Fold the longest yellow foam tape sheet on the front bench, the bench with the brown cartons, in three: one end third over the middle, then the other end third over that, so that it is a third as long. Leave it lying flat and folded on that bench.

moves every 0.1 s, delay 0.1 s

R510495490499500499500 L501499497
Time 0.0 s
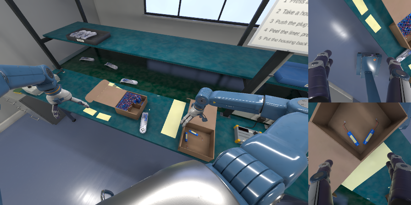C551 R565664348500600500409500458126t500425646i512574647m488574647e624574295 L391628340500600500591500542126t500575645i512426647m488426647e423532269

R510496491
R507495498503498500500
R510494509508495500500
R513493520512491500500
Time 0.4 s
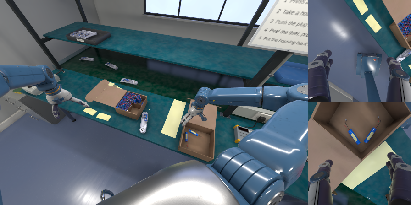C551 R566664351502600504410503456126t500425646i512574647m488574647e621564299 L391628340500600500591500542126t500575645i512426647m488426647e424532269

R511491531517486499500
R505487539521481499500
R496484544522476499500
R486480547524470498500
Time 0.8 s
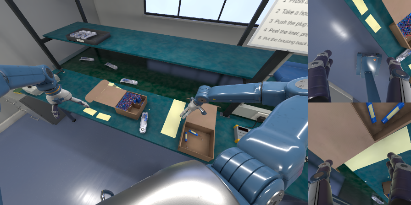C551 R564660372497594534426521436126t500425646i512574647m488574647e616557303 L390628340500600500591500542126t500575645i512426647m488426647e423532269

R476479541522464498500
R467480531519459498500
R464485521516456496500
R464494509512453492500
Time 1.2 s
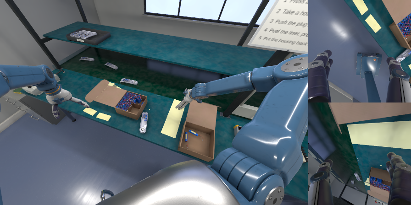C551 R548653389475582551472545415126t500425646i512574647m488574647e602546312 L390628340500600500591500542126t500575645i512426647m488426647e423532269

R467504497506453489500
R472512485498452487500
R482519477491455483500
R494524470488457479500
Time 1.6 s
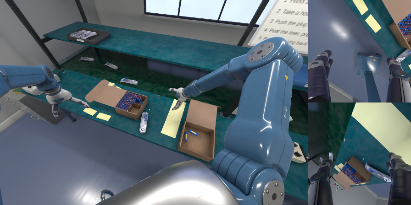C551 R534660385463589527541542419126t500425646i512574647m488574647e582542323 L390628340500600500591500542126t500575645i512426647m488426647e423532269

R501522470489463479500
R507520474490469480500
R511517478490474481500
R512512483492479484500
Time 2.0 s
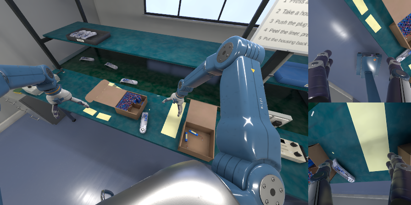C551 R535669375481598501581516444126t500425646i512574647m488574647e568543327 L390628340500600500591500542126t500575645i512426647m488426647e423532269

R512507489494485487500
R510503493496490491500
R507501495498495495500
hold
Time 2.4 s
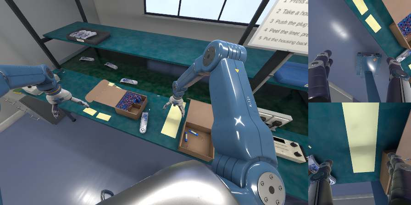C551 R539673371498600490592498462126t500425646i512574647m488574647e558546329 L390628340500600500591500542126t500575645i512426647m488426647e423532269

hold
hold
hold
hold
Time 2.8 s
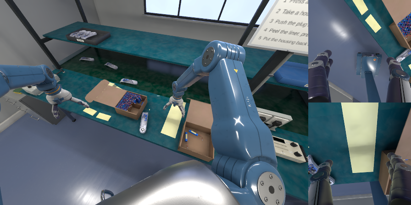C551 R539673371499600490592498462126t500425646i512574647m488574647e557546329 L390628340500600500591500542126t500575645i512426647m488426647e423532269

R504497497
hold
hold
hold
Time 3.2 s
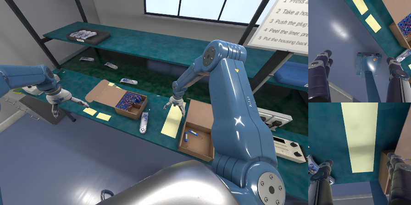C551 R539672371499600490592498462126t500425646i512574647m488574647e558546329 L390628340500600500591500542126t500575645i512426647m488426647e423532269

R503501498t500510500i500490500m500490500 L511509494506505498500t500495500i500505500m500505500
R503503497t500512500i500488500m500488500 L521520489511510496500
R504503497t500511500i500489500m500489500 L525523487513511496500t500495500i500505500m500505500
R504503497t500508499i500490499m500490499 L526524487513511495500t500496500i500504500m500504500
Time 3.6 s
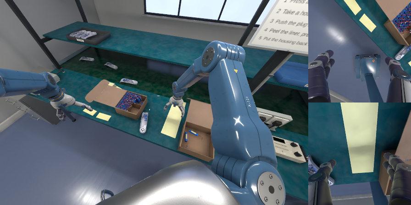C551 R539674370499600490592498462112t500435646i512564647m488564647e558546329 L396634338504599510594493532123t500571646i512431647m488431647e424529267

R504503497t500507500i500489500m500489500 L525524487513511495500t500496500i500505500m500505500
R504504498t500506500i500489500m500489500 L525525487513511495500
R504504498t500506500i500488500m500488500 L525525487513511495500t500497500i500504500m500504500
R503503497t500507500i500489500m500489500 L525524487513512494500t500497500i500504500m500504500
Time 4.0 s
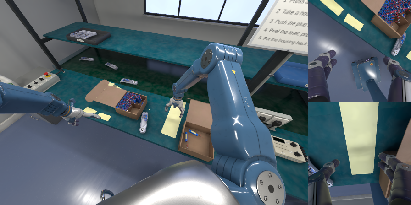C551 R540676371499600490592498462092t500443646i512552647m488552647e557548330 L407645334514595527597482514113t500566646i512436647m488436647e424526265

R503503497t500507500i500489500m500489500 L526524486513512494500i500504500m500504500
R503503498t500508500i500489500m500489500 L526525486513511495500t500497500i500504500m500504500
R504503498t500509500i500495500m500495500 L526525487513511495500t500497500i500504500m500504500
R504503498t500509500i500495500m500495500 L526525488514512495500t500497500i500504500m500504500
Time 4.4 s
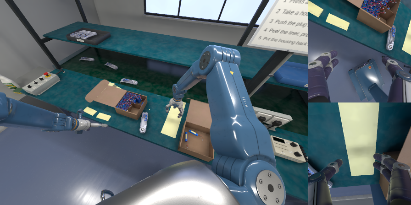C551 R540678371499600490592498462069t500452646i512538647m488538647e557550331 L419657328528587541596473492104t500562646i512441647m488441647e419532267

R504504497t500509500 L526526488515512495500t500497500i500504500m500504500
R503503497t500499500i500499500m500499500 L525525488514511495500t500497500i500504500m500504500
R503503498t500506499i500492499m500492499 L524525488514511495500t500497500i500504500m500504500
R504503498t500504500i500499500m500499500 L524525487514511495500t500497500i500504500m500504500
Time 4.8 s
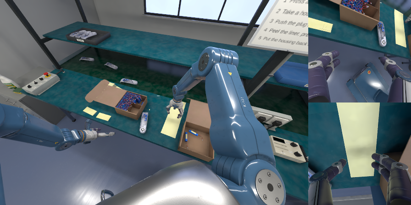C551 R540680370499600490592498462062t500458646i512537647m488537647e556551331 L428667325539577551592471472097t500559646i512445647m488445647e415541270

R504504497t500509499i500495499m500495499 L525525487514512495500t500496500i500505500m500505500
R504504497t500503500i500502500m500502500 L525526488513512495500
R503503498i500502500m500502500 L525526488513511495500t500496500i500505500m500505500
R503503498 L525525488513511495500t500497500i500505500m500505500
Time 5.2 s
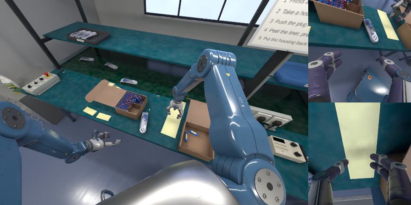C551 R541682370499600490592498462051t500465645i512533646m488533646e556553332 L439678321554563556583472452088t500555646i512450647m488450647e412557275

R504503497t500499500 L525525488513511495500t500497500i500505500m500505500
R504503497 L524525488513511496500t500496500i500505500m500505500
R504503498 L525526488513511496500t500496500i500505500m500505500
R503503498 L525525489513511495500t500496500i500505500m500505500
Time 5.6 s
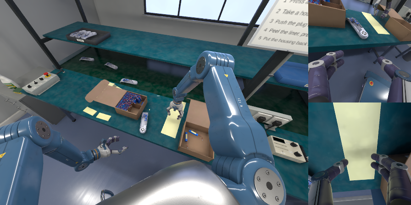C551 R541684370499600490592498462054t500464645i512535646m488535646e556555332 L450689317567548557572479434079t500551646i512455647m488455647e413577277

R503504498 L525525488513511495500t500496500i500505500m500505500
R504504498 L524525489512511495500t500496500i500505500m500505500
R504503497 L524525489512511496500t500496500i500505500m500505500
R504503497 L525525489513511496500t500496500i500505500m500505500
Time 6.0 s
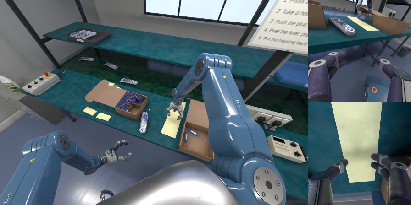C551 R541687370499600490592498462054t500463645i512535646m488535646e555557333 L461700312580532552558487419069t500547646i512460647m488460647e417597276

R503503498 L524524489513511495500t500496500i500505500m500505500
R503503498 L523522488512510495500t500496500i500505500m500505500
L514512492507505498500t500495500i500505500m500505500
L506503496t500495500i500505500m500505500
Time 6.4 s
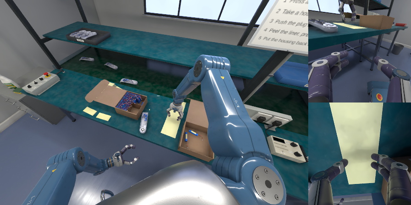C551 R542689370499600490592498462054t500463645i512535646m488535646e555558333 L471710308589517543543500410058t500542646i512467647m488467647e425620268

Lt500495500i500505500m500505500
L500498498500500500500t500495500i500505500m500505500
Lt500495500i500505500m500505500
Lt500495500i500505500m500505500
